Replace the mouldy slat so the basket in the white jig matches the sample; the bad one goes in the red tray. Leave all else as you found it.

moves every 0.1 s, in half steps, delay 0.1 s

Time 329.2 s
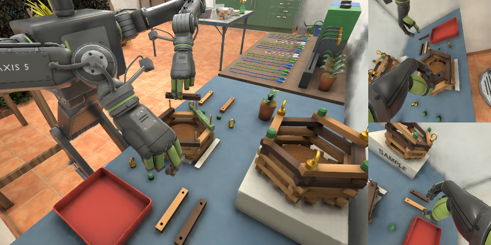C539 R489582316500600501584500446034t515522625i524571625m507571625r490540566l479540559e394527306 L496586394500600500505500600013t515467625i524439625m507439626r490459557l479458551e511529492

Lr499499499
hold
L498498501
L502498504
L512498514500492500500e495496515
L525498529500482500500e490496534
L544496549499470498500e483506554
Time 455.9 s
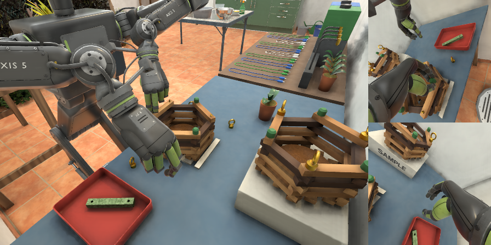C539 R488582315501600500584500446034t515523625i524571625m507571625r490540566l479539560e394524307 L475588375500600501471499596010t515467624i524440625m506444625r490458556l478458551e510521461

L499506503
L499498503
hold
hold
hold
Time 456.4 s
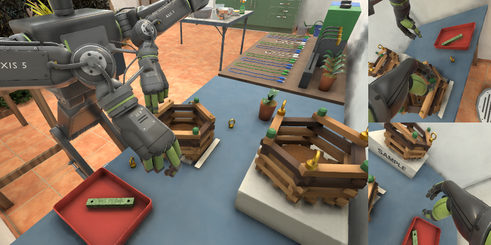C539 R488582315501600500584500446034t515523625i524571625m507571625r490540566l479539560e394524307 L475588375500600501471499596010t515467624i524441625m506444625r490458556l478458551e510521461

hold
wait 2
L501496502
L500494500
hold
L500498500
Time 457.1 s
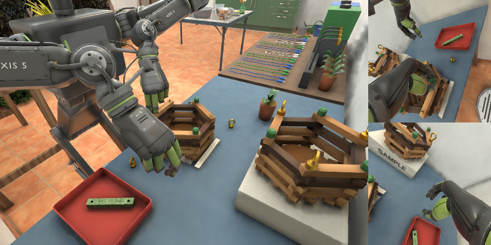C539 R488582315501600500584500446034t515523625i524571625m507571625r490540566l479539560e394524307 L475587375500600501471499596010t515467624i524440625m506444625r490458556l478458551e510521460

L500502500
L499504503
L499506503
L499506503
L499506503
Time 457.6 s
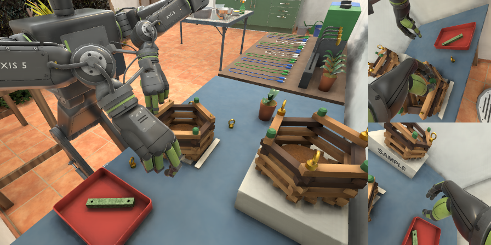C539 R488582315501600500584500446034t515523625i524571625m507571625r490540566l479539560e394524307 L475589374500600501471499596010t515467624i524440625m506444625r490458556l478458551e510522460

L499506503
L499508503497500499500
L499498503500500500500
Lt500490497m500502499
L499498503500500500500
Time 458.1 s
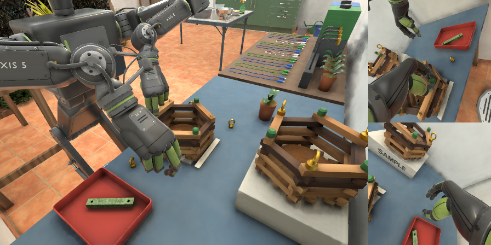C539 R488582315501600500584500446034t515523625i524571625m507571625r490540566l479539560e394524307 L475590374500600501471499596010t515467624i524440625m506444625r490458556l478458551e510522460

hold
hold
hold
Lt501492498
Lt500496499i500502499m500501499
Lt500501500i500499500m500499500
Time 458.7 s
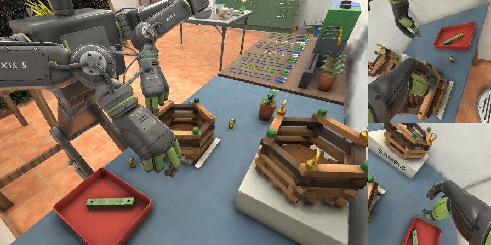C539 R488582315501600500584500446034t515523625i524571625m507571625r490540566l479539560e394524307 L475590374500600500471500596010t514467624i524440625m506443625r490458556l478458551e510523460

Lt500503500i500497500m500497500
Lt500504500i500496500m500496500
Lt500511500i500489500m500486500r500502502l500501501
Lt501508500i500491500m500488500r500502506l500502505
Ll500501504
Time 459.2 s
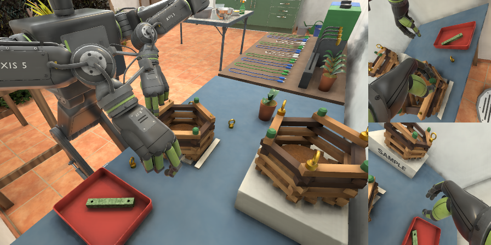C539 R488582315501600500584500446034t515523625i524571625m507571625r490540566l479539560e394524307 L475590374500600500471500596027t514475624i524432625m507433625r490459557l478459551e510523460

Li500499500l501501506
Lr500500502
Lr500500502l501501504
Lr500500502l500500502
L499496503499500498500r500500502
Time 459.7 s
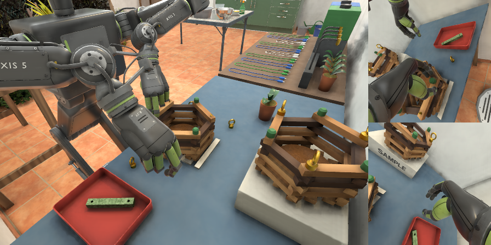C539 R488582315501600500584500446034t515523625i524571625m507571625r490540566l479539560e394524307 L475590374500600500471500596034t515478624i524429625m507429625r490460564l479461559e510523460

L499488503r500500502
L499476503
L501474493
L503480481
L504488477
